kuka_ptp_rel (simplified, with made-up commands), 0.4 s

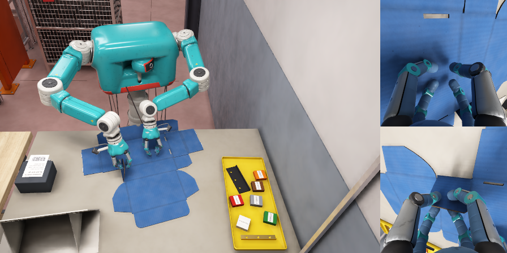R joints 82 46 -77 79 83 -67 -83, 605 -186 70, 30 13 -94, -67 73 -11, 19, tips 0 -15 124, 18 0 123, 0 17 124, -18 0 123. L joints 86 14 -82 78 -121 74 128, 528 -39 21, 45 -3 -89, 67 68 31, 30, tips 0 22 123, 21 0 123, 0 -21 123, -22 0 123. Torso joints 430. Base. Camera 1393 -240 1061, -66 29 -70, 34 94 7

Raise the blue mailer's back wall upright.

R: PTP_REL {A1 0.92, A2 0.66, A3 -2.34, A4 2.71, A5 -4.79, A6 -1.56, A7 3.89}
R: GRIP(0.0)
R: SET_thumb({thumb_x 0.0, thumb_y 7.3, thumb_z 0.2})
R: SET_index({index_x -6.0, index_y 0.0, index_z 0.2})
R: SET_middle({middle_x 0.0, middle_y -6.4, middle_z 0.2})
R: SET_ring({ring_x 6.7, ring_y 0.0, ring_z 0.2})
L: GRIP(64.2)
